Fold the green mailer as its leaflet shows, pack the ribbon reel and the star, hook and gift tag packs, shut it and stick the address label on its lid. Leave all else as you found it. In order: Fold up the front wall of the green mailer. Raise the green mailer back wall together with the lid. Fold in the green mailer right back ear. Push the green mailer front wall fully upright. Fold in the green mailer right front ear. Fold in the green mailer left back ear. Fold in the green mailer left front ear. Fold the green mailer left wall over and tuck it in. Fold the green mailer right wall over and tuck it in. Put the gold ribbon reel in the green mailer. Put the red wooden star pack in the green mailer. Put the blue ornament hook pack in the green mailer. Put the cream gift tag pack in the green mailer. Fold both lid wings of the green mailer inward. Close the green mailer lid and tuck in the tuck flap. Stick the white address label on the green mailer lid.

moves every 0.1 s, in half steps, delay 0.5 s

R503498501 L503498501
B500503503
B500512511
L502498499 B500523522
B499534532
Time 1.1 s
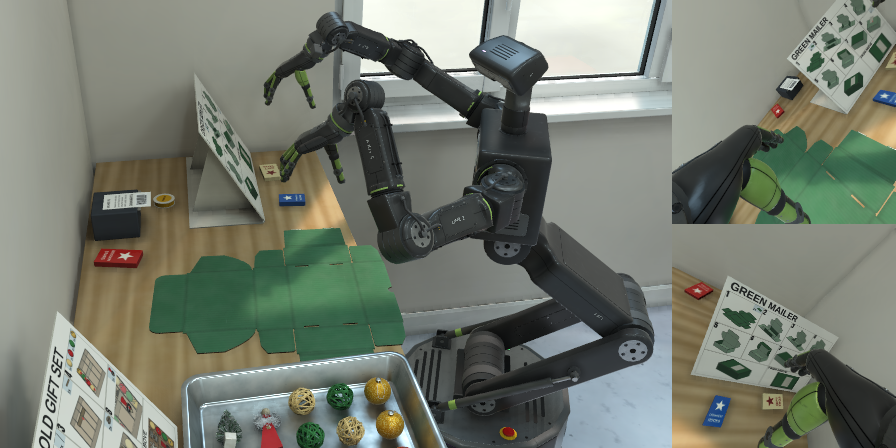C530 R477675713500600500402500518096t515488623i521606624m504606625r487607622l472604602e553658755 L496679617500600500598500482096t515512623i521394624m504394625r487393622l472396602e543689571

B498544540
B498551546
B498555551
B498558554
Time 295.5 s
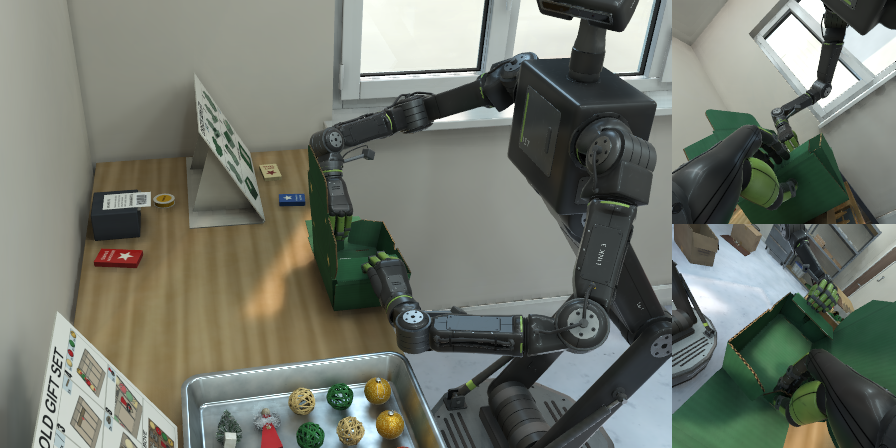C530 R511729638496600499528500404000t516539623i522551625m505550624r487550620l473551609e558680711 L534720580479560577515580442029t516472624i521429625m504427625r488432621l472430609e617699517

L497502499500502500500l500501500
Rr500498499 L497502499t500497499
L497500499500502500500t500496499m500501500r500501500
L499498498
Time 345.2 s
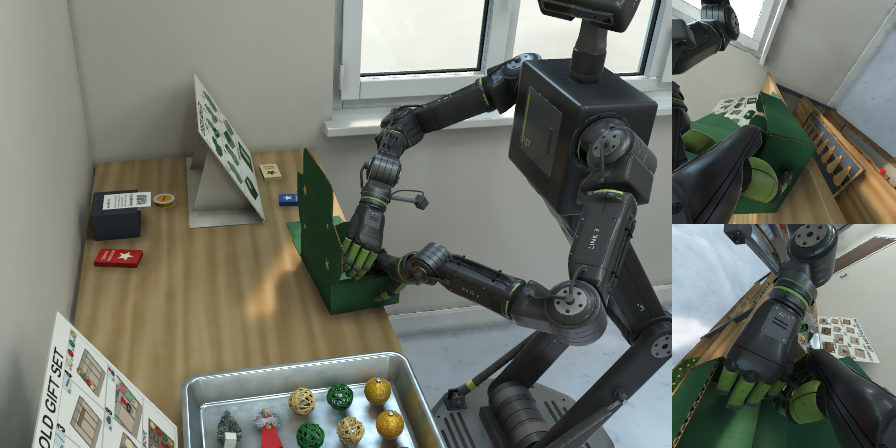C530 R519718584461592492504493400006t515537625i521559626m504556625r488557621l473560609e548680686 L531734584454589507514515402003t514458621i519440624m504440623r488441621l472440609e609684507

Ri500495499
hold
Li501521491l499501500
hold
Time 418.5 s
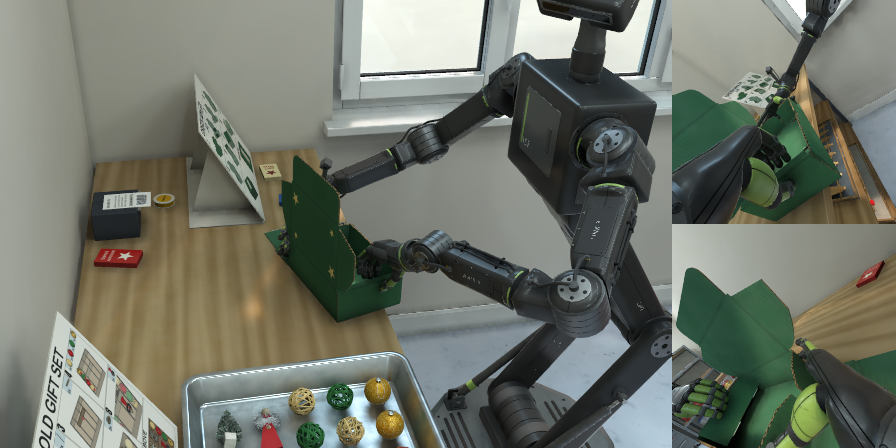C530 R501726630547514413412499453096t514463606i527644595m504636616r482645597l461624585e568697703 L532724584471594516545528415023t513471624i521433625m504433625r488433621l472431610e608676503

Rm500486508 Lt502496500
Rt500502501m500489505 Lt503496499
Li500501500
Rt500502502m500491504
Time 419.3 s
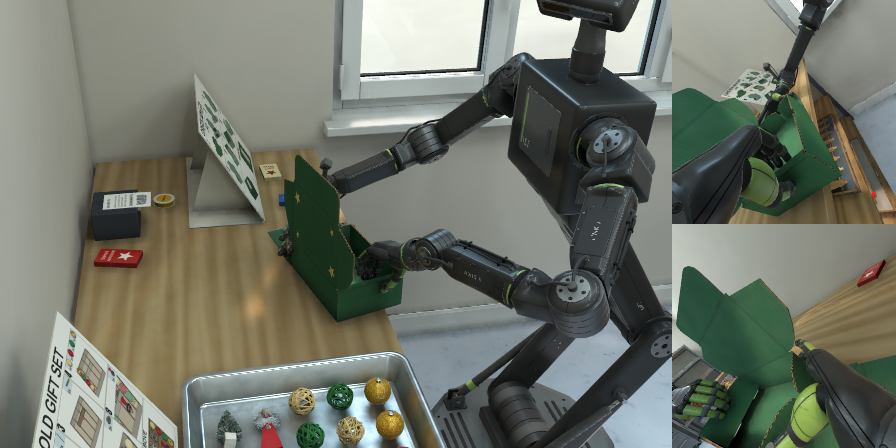C530 R501726630547514413412500452096t515463606i527643597m504631620r482645597l461624585e568697703 L532725584470594512547526415024t514472625i522434626m504433625r488433621l472431610e608677503

L503496496t501495499i500502500m500500499r500505500
L503496496t501487497i500505499m500500499
L504496498t502480495i500508498m500502499
L502496499501500502500m500504499
Li500507498r500503499l500501500
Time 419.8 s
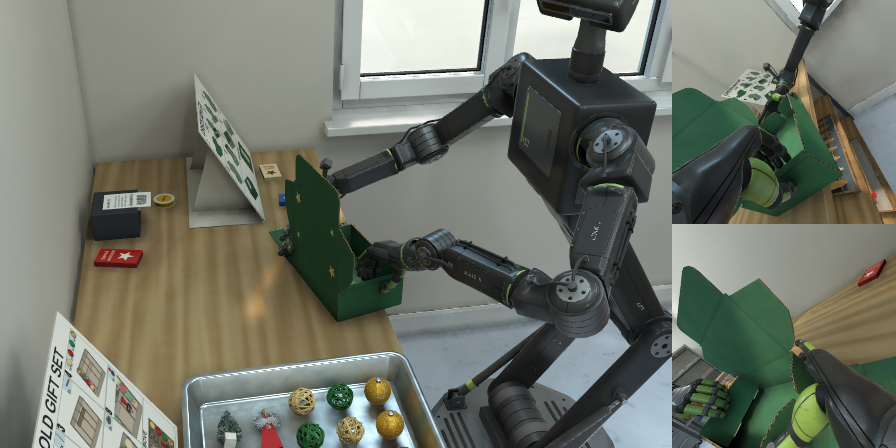C530 R501726630547514413412500452096t515463607i527643597m504629620r482645597l461624585e568697703 L532725584470594512547526415023t514473624i521434626m504435626r488435621l472434610e608677503

Rm500496502 L502496504m500503499r500504499
Lt501486496
Lr500504499
hold
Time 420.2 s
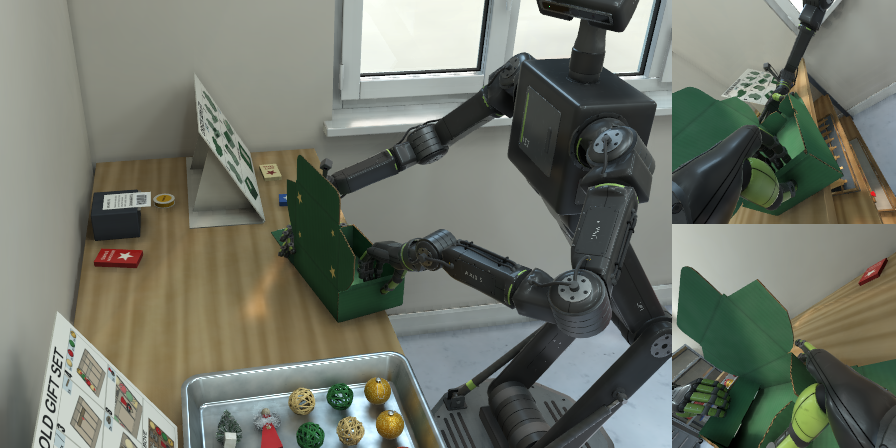C530 R501727629548514413412500452096t515464607i527643597m504626621r482645597l461624585e568697702 L532724583470595512547526415020t515472624i521437625m504437625r488440622l472438610e609676502

Li499503499r501504498
hold
hold
Lt500486495r500503499
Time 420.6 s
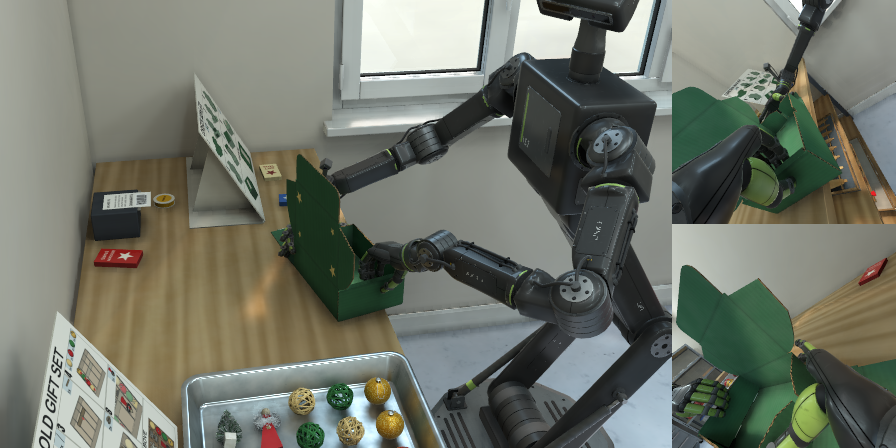C530 R501727630548514413412500452096t515464607i527643597m504627621r482645597l461624585e567697702 L533724583469594512546526415014t515469624i521441624m504440624r488441622l472439610e609676502

hold
Lt500486496
Lr500504499
hold
Lt501483494i500504499m501502499r501505498
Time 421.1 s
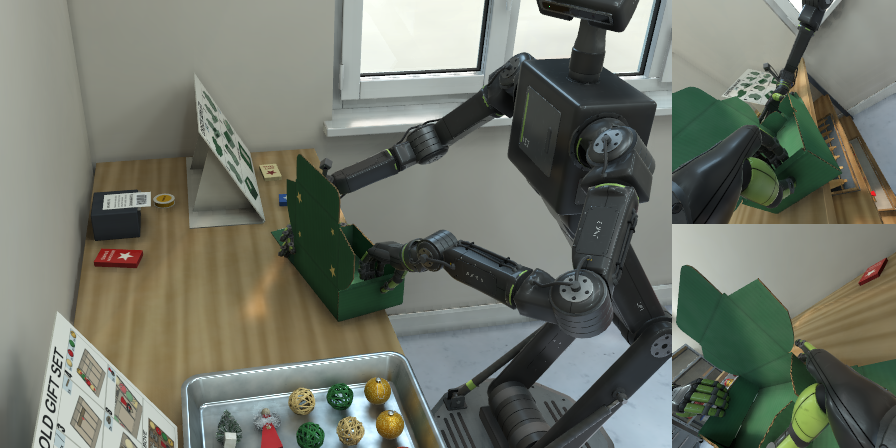C530 R501727630548514413413500452096t515464607i527643597m504627621r482645597l461624585e567697702 L533724583470594512546526415013t515469624i520441624m504440624r488441621l472439610e609676502

Lt502474490i500508497m501504498r501506498
L501498502t503473489
L501498502t503473489i500509497m500505499r500506497l501502500
L501498502r501508497l501503500
Lm500505499
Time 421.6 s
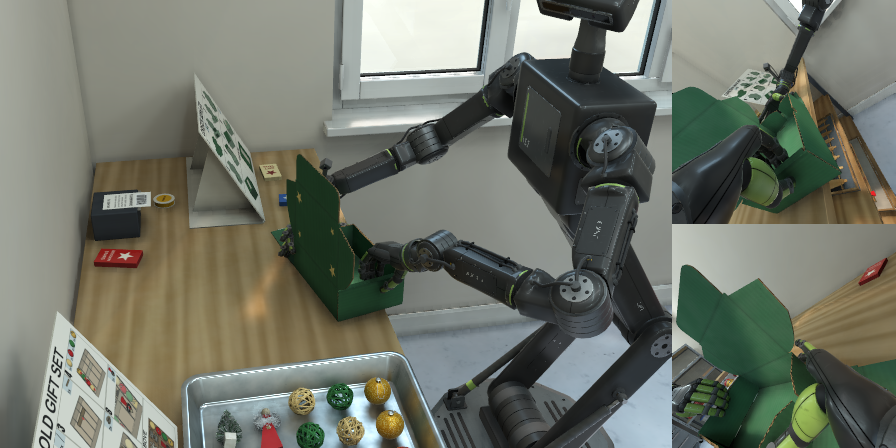C530 R501727630548514413413500452096t515464607i527643597m504627621r482645597l461624585e567697702 L533724583470594512546526415012t514468624i520441624m504440624r487441622l472439610e609676502

L501498502m500504498l500503499
hold
Lr500508496
hold
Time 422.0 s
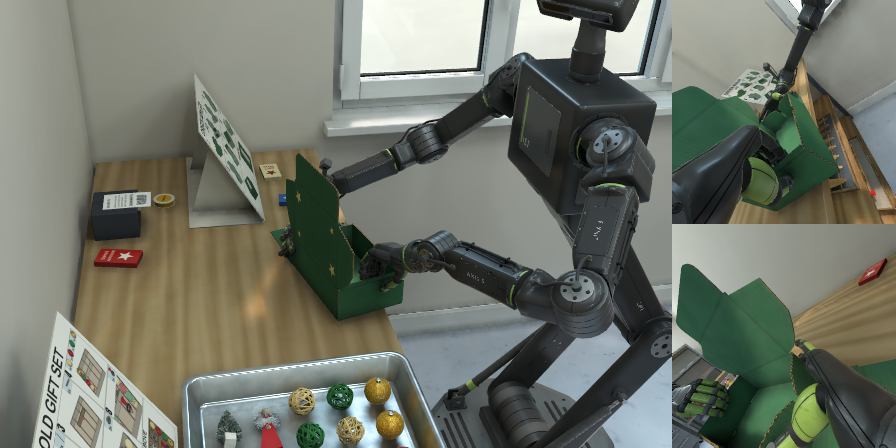C530 R501726630548514413413500452096t515464607i527643597m504627621r482645597l461624585e567697702 L533725583470594512546526415006t515464622i521445623m505442623r488442622l472439610e609676502

hold
hold
hold
hold
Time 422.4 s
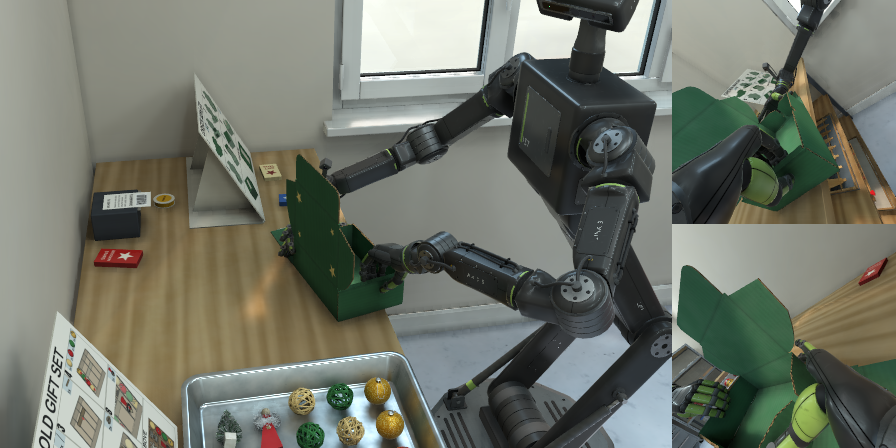C530 R501726630548514413413500451096t515464607i527643597m504627621r482645597l461624585e567697702 L533725582470594512546526415005t515464623i521445623m504443623r488442621l472442609e609676502

Li500506498m500503499
hold
Lt502476490l501501500
hold
Lr501509496
hold
L499498503
L500502500
L500504500
L500506500r502509496
L502510499
L503512496l500502499
L503516496
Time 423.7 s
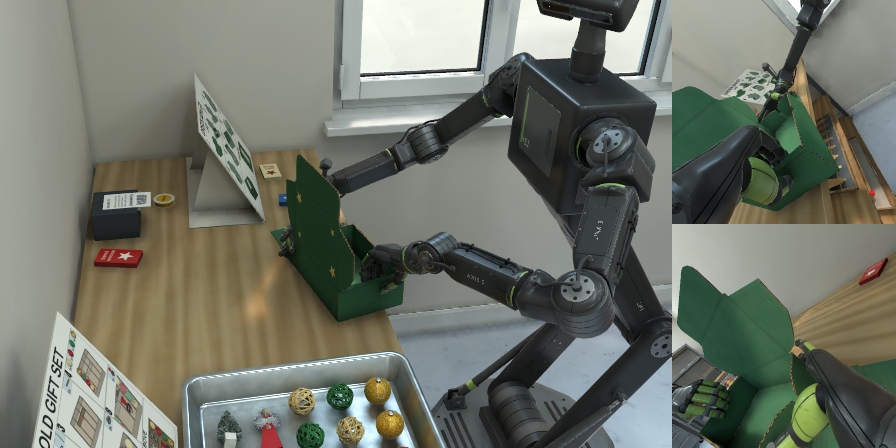C530 R501726630548514413413500451096t515464607i527643597m504627621r482645597l461624585e567697702 L533725582470594512546526415005t514464623i521445623m504443624r487442621l472441609e609676502

L504520496
L504522494t503477491
L504526494t503478491m500504498
L504530491t504476490i499509496r500503499l501502500
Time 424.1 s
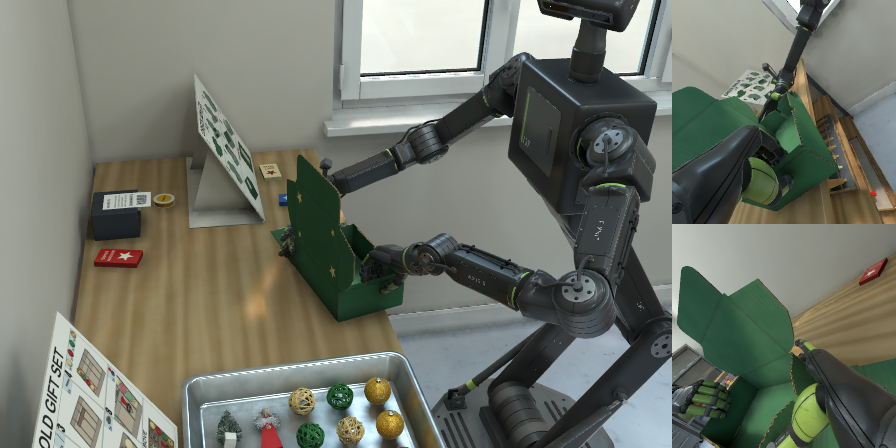C530 R501726630548514413413500451096t515464607i527643597m504627621r482645597l461624585e567697702 L533726582469594513546527415005t514464623i521445623m504443624r488442621l472441609e610676502

L504532491
Li499510496
hold
hold
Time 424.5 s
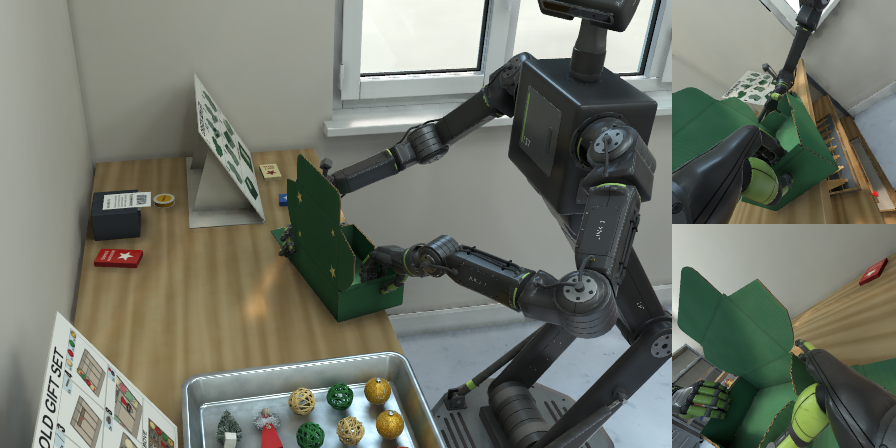C530 R502726630548514413413500452096t515464607i527643597m504627621r482645597l461624585e567697702 L533726582468594513545527415004t514463622i521445624m504443624r488442621l472440609e610676501

hold
hold
L500526496
L501522497
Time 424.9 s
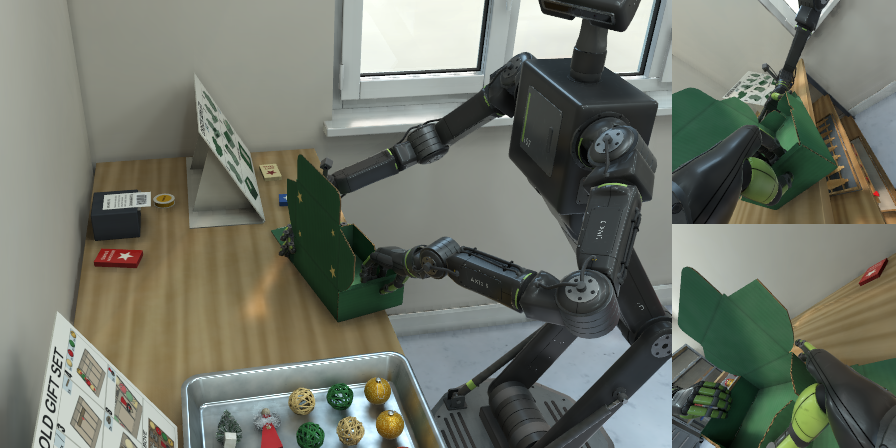C530 R502726630548514413413500451096t515464607i527643597m504627621r482645597l461624585e567697702 L533726582467593513545528415004t514461622i521443624m504441624r488439622l471438610e611676501

L500516500
L498510501
L498510501
hold
hold
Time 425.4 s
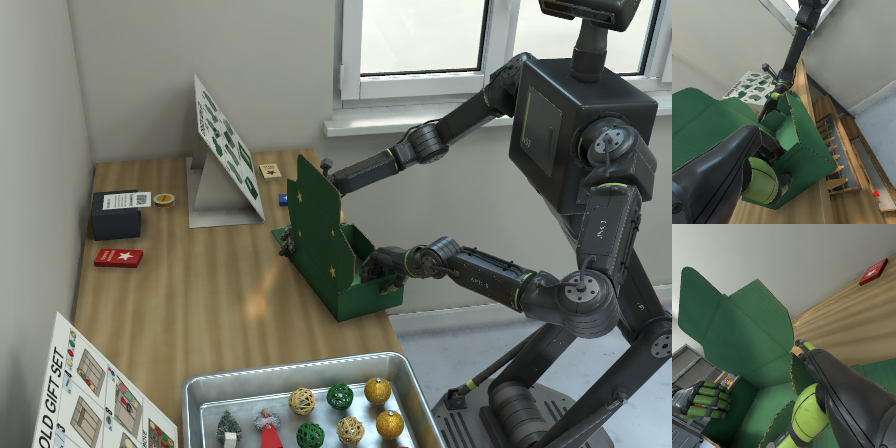C530 R502726630548514413413500452096t515464607i527643597m504627621r482645597l461624585e567697702 L533726582467594513545528415004t514461622i521443624m504441624r488439622l471438610e611676501

Lr501493500l499489501
Lr502494499
Lr502494499l499488501
Lt504478490r500492500l500490499
Lr499491501l499495499
Ll499499499
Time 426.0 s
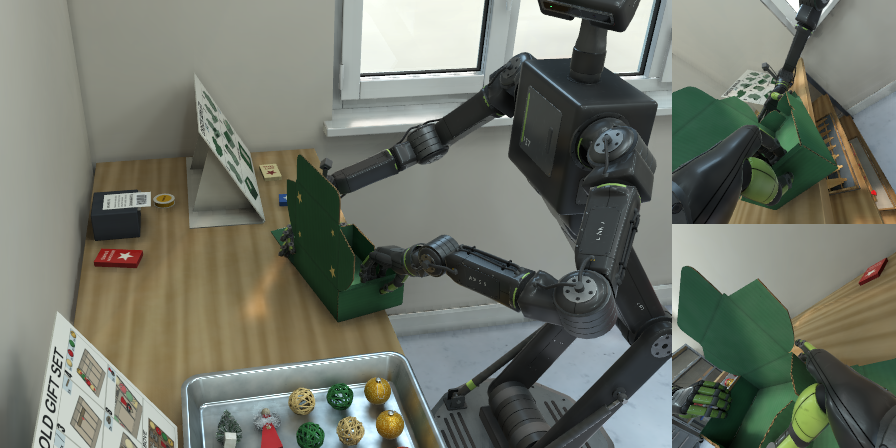C530 R502726630548514413413500451096t514464607i527643597m504627621r482645597l461624585e567697702 L533726582468594513545527415004t514462622i521444624m504442624r488440622l472439610e610676501

hold
hold
hold
L501510502495500507500
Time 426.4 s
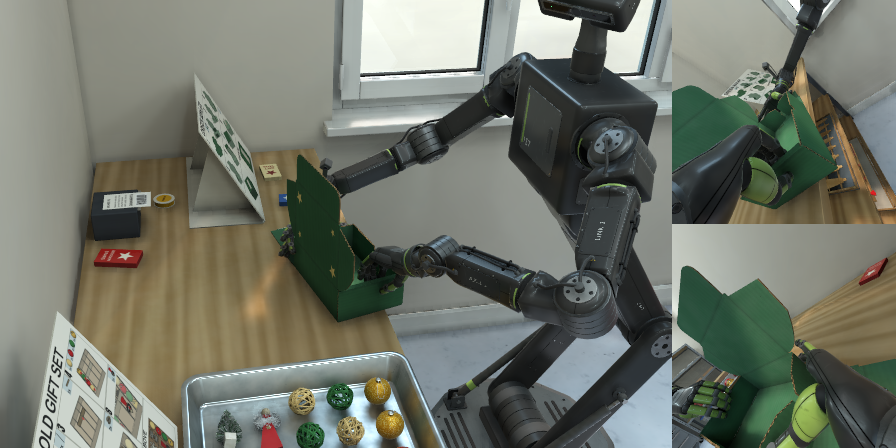C530 R502726630548514413413500451096t514464607i527643597m504627621r482645597l461624585e567697702 L533726582469594513546527415004t514461622i521443624m504441624r489432621l471425611e610676501

L502510504491500513500
L504510503489500519500
L505510502489500523500
L505508502489500523500
L504506500490500521500
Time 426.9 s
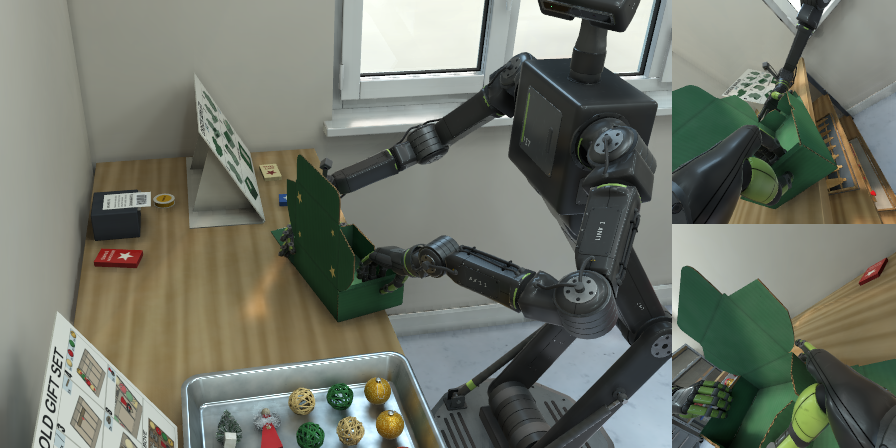C530 R501726630548514413413500451096t514464607i527643597m504627621r482645597l461624585e567697702 L533726582469594513546527416004t514461622i521443624m504441624r488425622l470424610e610676501

L503506501492500515500
L503506501494500510500
L502504499496500506500
L500504500
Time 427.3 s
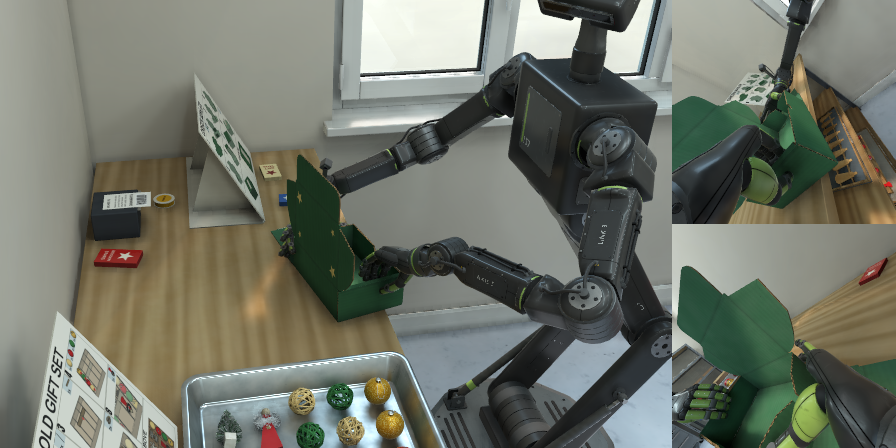C530 R501726630548514413413500451096t514464607i527643597m504627621r482645597l461624585e567697702 L533726582456590507542527414004t514460621i521443624m504440625r488425622l470424610e614680502

hold
hold
L500504500r499500500l502511500
Ll500511500
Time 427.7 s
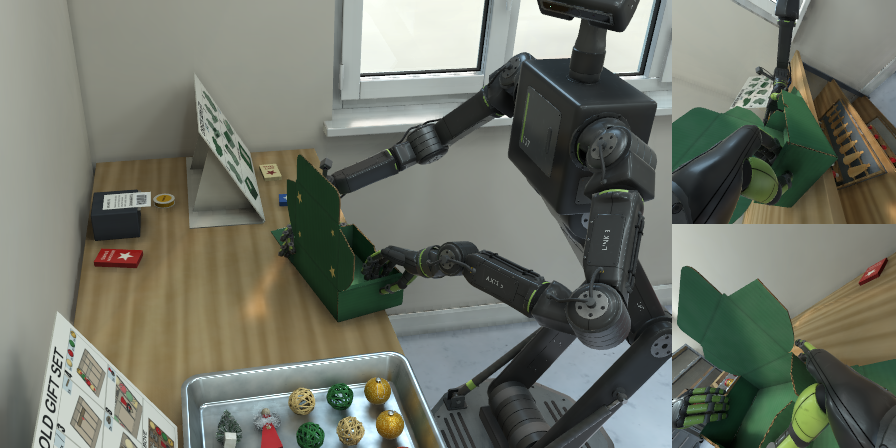C530 R501726630548514413413500451096t514464607i527643597m504627621r482645597l461624585e567697702 L534726582446584502539527412004t514460621i521442624m504440625r488425622l470424610e618683503

Ll500510500
Ll501509499
Ll502507499
hold
hold
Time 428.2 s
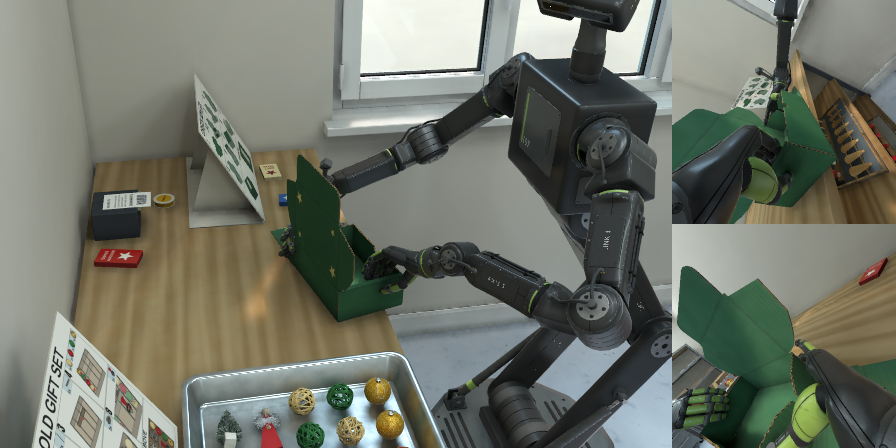C530 R501726630548514413413500451096t514464607i527643597m504627621r482645597l461624585e567697702 L534726582445584501539527412004t514460621i521442624m504440625r488425622l471430610e618684503

hold
hold
L500508500499500498500
L501512497501500497500
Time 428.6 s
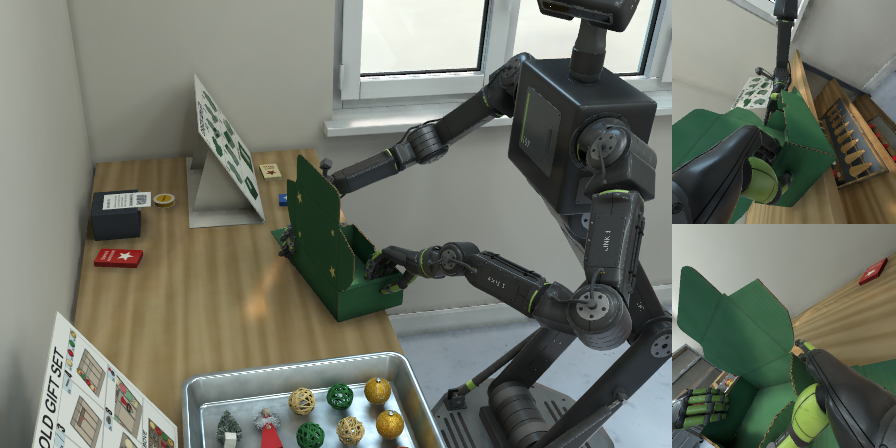C530 R501726630548514413413500451096t514464607i527643597m504627621r482645597l461624585e567697702 L534726582445584501539527412004t514460621i521442624m504440625r487425622l472441609e618684503

L501516497502500495500
L501518497
L503520496502500495500
L503524496501500493500
L503526496
L503528496499498494500
Li499512496
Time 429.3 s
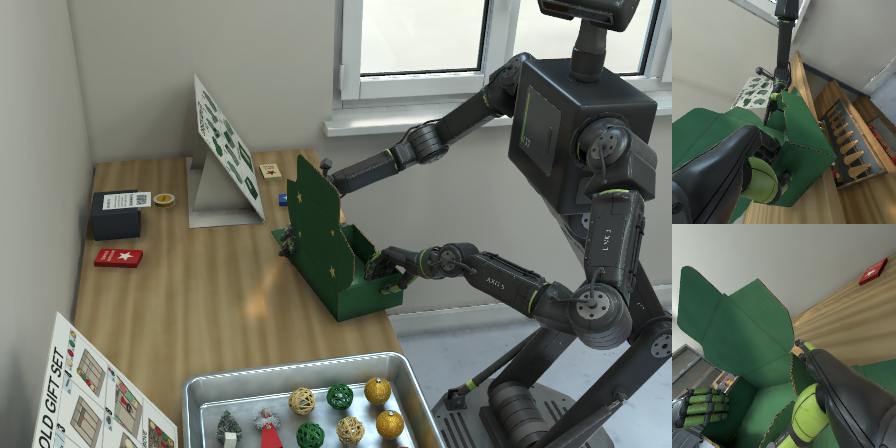C530 R502726630548514413413500452096t514464607i527643597m504627621r482645597l461624585e567697702 L534727581447584502539527412004t514459621i521442624m503440625r487425622l472442609e618683503

L503528496499500494500l501502500
Ll502503500
Ll503504500
Ll503506499
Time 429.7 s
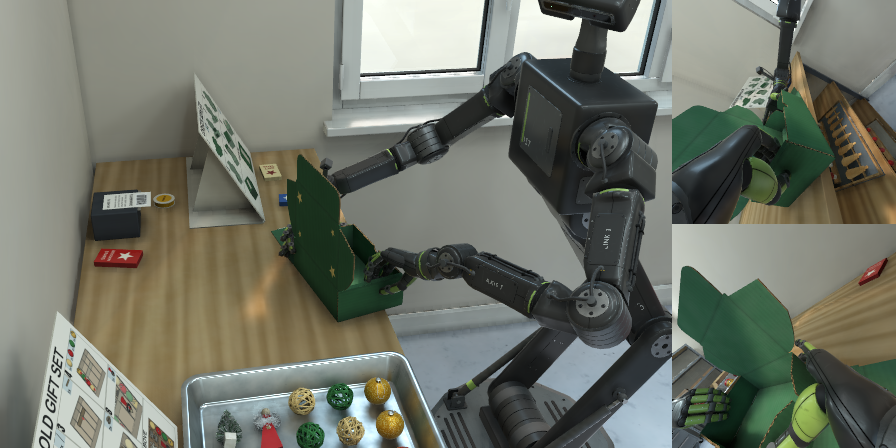C530 R502726630548514413413500452096t514464607i527643597m504627621r482645597l461624585e567697702 L534727581448585504540528412003t513458620i521441625m503439625r487425622l472442609e617682502

L502530495500498491500l504506499
L502534495
L504538494499498489500
L504540494501498488500
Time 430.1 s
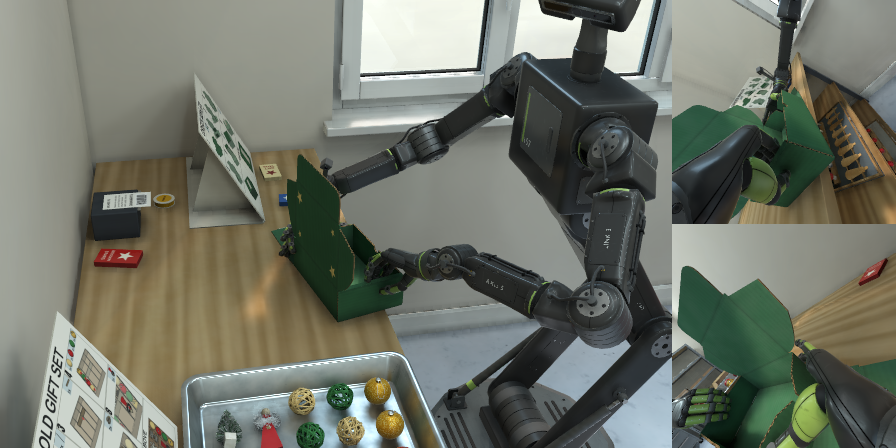C530 R502726630548514413412500452096t514464607i527643597m504627621r482645597l461624585e567697702 L534727581448585504539528413003t512457620i520440625m503438625r487425622l471441610e617682502

L504544491502498486500
L504546491
hold
Ll503504499
